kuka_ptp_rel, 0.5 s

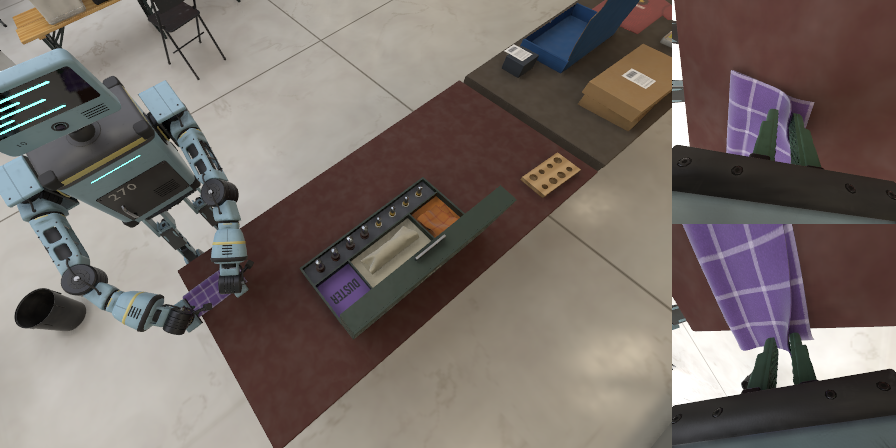R joints 85 8 -100 43 -79 90 -56, 497 -123 829, -43 0 -90, 90 0 -43, 16. L joints 88 0 -112 36 114 -86 -57, 496 77 830, -43 0 -90, 90 0 -43, 15. Torso joints 494. Base. Camera 1099 252 2036, -41 21 -89, 60 80 -9

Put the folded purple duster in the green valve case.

R: PTP_REL {A1 2.24, A2 5.38, A3 -1.21, A4 12.73, A5 -5.28, A6 -8.66, A7 7.54}
L: PTP_REL {A1 4.82, A2 4.67, A3 -4.40, A4 13.57, A5 -1.82, A6 10.83, A7 7.26}
L: GRIP(17.9)
